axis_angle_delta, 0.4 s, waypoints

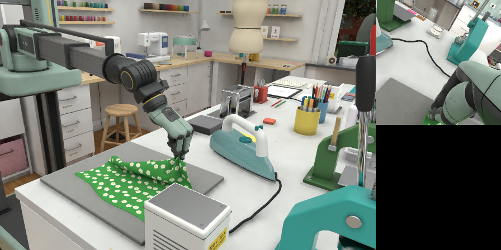R 948 -73 105, 0 11 -99, 100 -2 0, 0, tips 14 37 125, 18 49 125, 6 45 63, -10 43 55. Camera 1362 -622 450, -55 76 -35, 80 59 3

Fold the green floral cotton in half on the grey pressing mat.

position: 0.5 -5.6 -2.9; rotation: 0.94 -0.12 -0.32 18.7; gripper: 0.0; thumb: 0.1 1.3 -0.4; index: 0.1 -1.0 -0.4; middle: 0.0 -0.1 0.1; ring: 0.0 0.0 0.0
